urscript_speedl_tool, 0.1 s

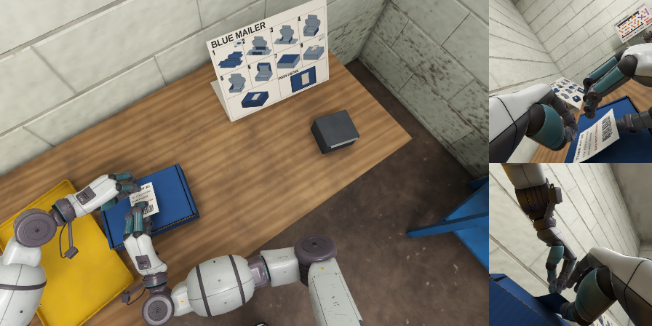R -294 846 144, -12 40 91, -17 -91 38, 31, tips 21 32 154, 30 83 155, 6 83 154. L -334 846 218, 37 86 34, -63 50 -59, 0, tips 21 -55 151, 32 -65 154, 6 -61 153. Base. Camera 978, 0 94 33, 100 0 0

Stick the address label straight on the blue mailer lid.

speedl(in_tool([-0.004, -0.008, 0.002, 0.00, 0.00, 0.00]), a=5) # right
rq_move(189) # right
set_thumb([0.000, 0.000, 0.000]) # right
set_index([0.000, 0.000, 0.000]) # right
set_middle([0.000, 0.000, 0.000]) # right
speedl(in_tool([0.006, -0.004, 0.029, 0.00, 0.00, 0.00]), a=5) # left
rq_move(254) # left
set_thumb([0.000, 0.000, 0.000]) # left
set_index([0.000, 0.000, 0.000]) # left
set_middle([0.000, 0.000, 0.000]) # left
set_base([0.000, 0.000, 0.00])
